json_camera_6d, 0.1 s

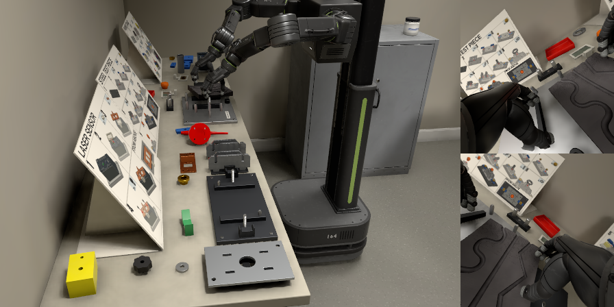R -114 -316 1847, 1 94 33, -97 9 -21, 58, tips 12 4 104, 17 74 105, 3 75 105, -10 75 102, -23 73 92. L -67 -239 1696, -6 83 55, 95 -13 29, 58, tips 12 -4 104, 18 -74 105, 3 -75 105, -10 -75 102, -23 -75 92. Base. Camera 644, 0 -88 -47
{"right": {"position": [-0.114, -0.316, 1.847], "rotation": [0.227, 0.318, -0.921, -0.974, 0.087, -0.210], "gripper": 0.058, "thumb": [0.012, 0.004, 0.104], "index": [0.017, 0.074, 0.105], "middle": [0.003, 0.075, 0.105], "ring": [-0.010, 0.075, 0.102], "little": [-0.023, 0.073, 0.092]}, "left": {"position": [-0.067, -0.239, 1.696], "rotation": [-0.312, -0.542, 0.780, 0.948, -0.128, 0.291], "gripper": 0.058, "thumb": [0.012, -0.004, 0.104], "index": [0.018, -0.074, 0.105], "middle": [0.003, -0.075, 0.105], "ring": [-0.010, -0.075, 0.102], "little": [-0.023, -0.075, 0.092]}, "base": [0.000, 0.000, 0.000]}

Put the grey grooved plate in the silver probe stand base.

{"right": {"position": [-0.120, -0.324, 1.870], "rotation": [0.312, 0.309, -0.898, -0.950, 0.117, -0.289], "gripper": 0.058, "thumb": [0.012, 0.005, 0.104], "index": [0.017, 0.074, 0.105], "middle": [0.003, 0.075, 0.105], "ring": [-0.010, 0.074, 0.102], "little": [-0.023, 0.076, 0.091]}, "left": {"position": [-0.056, -0.246, 1.715], "rotation": [-0.401, -0.513, 0.759, 0.913, -0.156, 0.378], "gripper": 0.058, "thumb": [0.012, -0.004, 0.104], "index": [0.018, -0.074, 0.105], "middle": [0.004, -0.075, 0.105], "ring": [-0.010, -0.075, 0.102], "little": [-0.023, -0.077, 0.092]}, "base": [0.000, 0.000, 0.000]}
